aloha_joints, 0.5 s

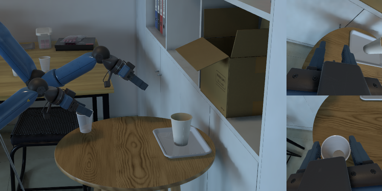R joints -19 -15 135 0 -65 0, 476 -78 885, 77 27 -57, 33 -94 0, 67. L joints -19 30 90 -6 -68 26, 732 14 939, 77 -16 -62, 1 -97 26, 40. Torso joints 582. Camera 411 -1887 1596, 16 93 -34, 99 -17 -1
[-0.333, 0.527, 1.566, -0.109, -1.195, 0.460, 0.43, -0.334, -0.257, 2.354, 0.003, -1.137, 0.001, 0.71, 0.582]

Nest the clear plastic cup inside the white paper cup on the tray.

[-0.334, 0.527, 1.566, -0.110, -1.195, 0.460, 0.43, -0.196, -0.001, 2.323, 0.060, -1.362, -0.048, 0.70, 0.582]
